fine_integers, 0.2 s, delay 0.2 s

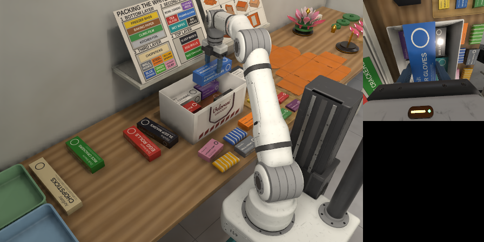R -304 -563 239, 0 1 -100, 2 100 1, 57. Base. Camera 657 221 986, -53 -54 -65, -72 70 0
-30358,-56346,23939,392,31394,108,5748,0,0,0

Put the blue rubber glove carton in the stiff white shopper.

-30252,-56222,22409,381,31393,104,5154,0,-4,1
